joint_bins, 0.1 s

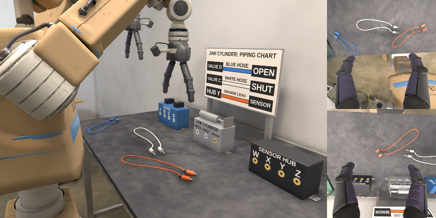R joints 135 -8 -114 66 -84 51 67, 405 -68 289, 0 0 -100, 0 100 0, 126, tips 0 -74 146, 0 74 147. L joints 156 6 -146 73 -84 71 -144, 396 256 388, 0 0 -100, 0 -100 0, 126, tips 0 75 146, 0 -74 147. Torso joints 483. Base. Camera 22 -688 426, 46 85 -25, 88 -48 1

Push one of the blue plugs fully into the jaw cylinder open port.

128 128 128 128 128 128 128 255 128 128 128 128 128 128 128 128 128 128 128 128 128 255 128 128 128 128 128 128 128 137 126 128
